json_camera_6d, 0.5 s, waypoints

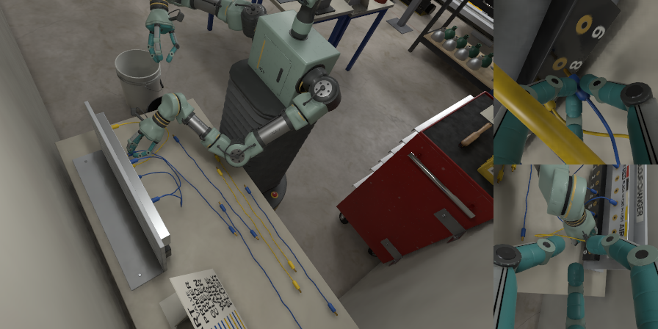R -289 -364 982, 2 99 12, -85 8 -52, 26, tips 0 -21 146, 18 11 146, -18 11 146. L -419 -50 1059, -70 67 23, -32 -59 74, 8, tips 0 14 147, 6 -4 144, -12 -9 146. Base. Camera 1018, 20 -53 -83
{"right": {"position": [-0.289, -0.364, 0.982], "rotation": [0.521, 0.087, -0.849, -0.853, 0.082, -0.515], "gripper": 0.026, "thumb": [0.000, -0.021, 0.146], "index": [0.018, 0.011, 0.146], "middle": [-0.018, 0.011, 0.146]}, "left": {"position": [-0.419, -0.050, 1.059], "rotation": [-0.633, -0.448, -0.632, -0.323, -0.589, 0.741], "gripper": 0.008, "thumb": [0.000, 0.014, 0.147], "index": [0.006, -0.004, 0.144], "middle": [-0.012, -0.009, 0.146]}, "base": [0.000, 0.000, 0.000]}

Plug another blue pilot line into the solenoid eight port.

{"right": {"position": [-0.288, -0.364, 0.981], "rotation": [0.522, 0.088, -0.849, -0.853, 0.082, -0.516], "gripper": 0.026, "thumb": [0.000, -0.021, 0.146], "index": [0.019, 0.011, 0.146], "middle": [-0.018, 0.010, 0.146]}, "left": {"position": [-0.426, -0.048, 1.054], "rotation": [-0.632, -0.447, -0.634, -0.325, -0.589, 0.740], "gripper": 0.000, "thumb": [0.000, 0.010, 0.145], "index": [0.007, -0.004, 0.145], "middle": [-0.009, -0.005, 0.144]}, "base": [0.000, 0.000, 0.000]}
